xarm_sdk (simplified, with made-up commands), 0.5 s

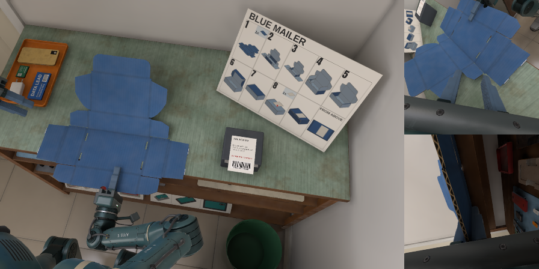R 402 -91 2, 100 5 0, 0 0 -100, 3. L 491 174 163, 4 -72 -70, -37 64 -68, 36. Base. Camera 156 -402 984, 40 7 -92, 19 -98 1
right.set_servo_cartesian([401.9, -90.8, 2.2, -89.9, -0.1, -86.9])
right.set_gripper_position(21)
left.set_servo_cartesian([491.4, 173.9, 163.4, -135.8, -13.7, -162.9])
left.set_gripper_position(276)
base.move(0.0, 0.0, 0.0)

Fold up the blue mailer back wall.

right.set_servo_cartesian([402.0, -90.9, 2.5, -89.8, -0.1, -86.9])
right.set_gripper_position(0)
left.set_servo_cartesian([528.9, 173.7, 143.5, -130.1, -26.3, -151.7])
left.set_gripper_position(209)
base.move(-0.2, 0.1, 0.0)
